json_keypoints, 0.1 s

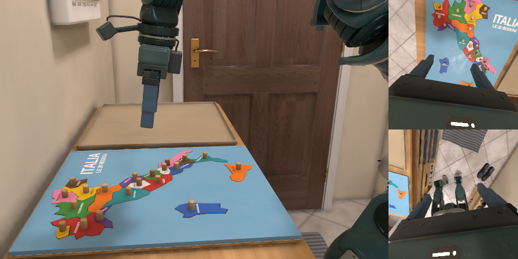R 332 -120 331, 0 0 -100, 0 -100 0, 110. L 229 555 201, 7 12 -99, 83 -55 -1, 89. Base. Camera -314 849 375, 77 -55 -32, -59 -81 0
{"right": {"points": [331.7, -120.0, 451.1, 331.6, -55.1, 331.0, 331.6, -185.1, 331.1]}, "left": {"points": [221.0, 541.6, 319.9, 274.9, 525.3, 200.7, 183.9, 585.5, 201.2]}, "base": [0.0, 0.0, 0.000]}

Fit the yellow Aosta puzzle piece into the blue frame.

{"right": {"points": [331.4, -119.9, 451.3, 331.4, -54.9, 331.4, 331.4, -184.9, 331.3]}, "left": {"points": [217.8, 497.4, 339.2, 276.9, 477.1, 220.1, 174.1, 541.2, 219.8]}}
